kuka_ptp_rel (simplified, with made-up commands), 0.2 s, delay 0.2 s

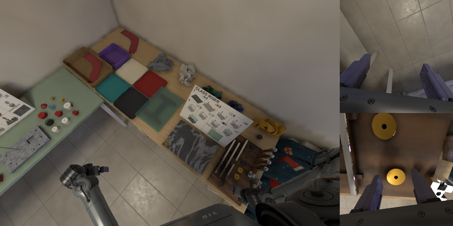R joints 9 65 -119 101 21 -35 -49, -51 -372 43, 0 0 -100, -65 -76 0, 54. L joints -14 -5 24 108 16 -93 -41, 304 396 162, 0 0 -100, 0 100 0, 94. Torso joints 637. Base. Head -17 68. Camera 215 -17 986, 36 -11 -92, -30 -96 0

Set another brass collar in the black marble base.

R: PTP_REL {A1 -0.09, A2 -0.14, A3 0.01, A4 -0.25, A5 0.04, A6 0.11, A7 0.06}
